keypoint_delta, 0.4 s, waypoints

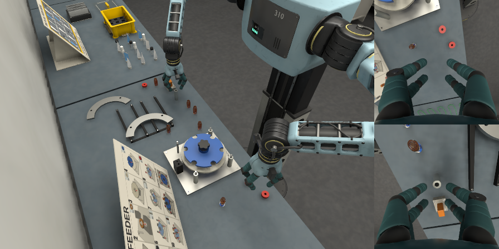R -74 828 964, 0 100 0, -97 0 -26, 34, tips 18 -25 131, 19 25 131, -19 25 131, -19 -25 131. L 209 721 391, 0 100 0, 99 0 17, 36, tips 18 26 131, 19 -26 131, -19 -26 131, -19 26 131. Base. Camera 1753, -1 76 65, 100 2 0

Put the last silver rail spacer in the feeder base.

R499517500496501498505501501i500500500m500500500r500500500 L500500500496500499505500501i500500500m500500500r500500500 B500500500
